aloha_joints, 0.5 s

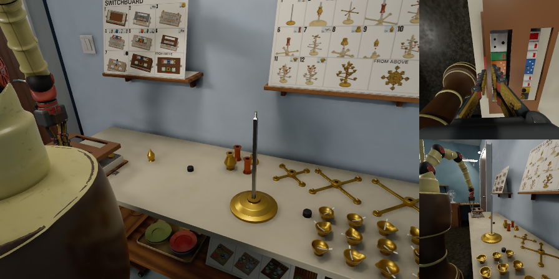R joints -38 32 40 81 0 27 138, 485 356 105, 0 0 -100, 98 -18 0, 11. Torso joints 342. Base. Camera -246 -476 593, 85 28 -45, 28 -96 -5
[-0.663, 0.553, 0.701, 1.409, 0.001, 0.471, 2.414, 0.09, 0.342, 0.000, 0.000, 0.000]

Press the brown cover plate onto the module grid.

[-0.665, 0.566, 0.706, 1.403, -0.003, 0.457, 2.421, 0.00, 0.342, 0.000, 0.000, 0.000]
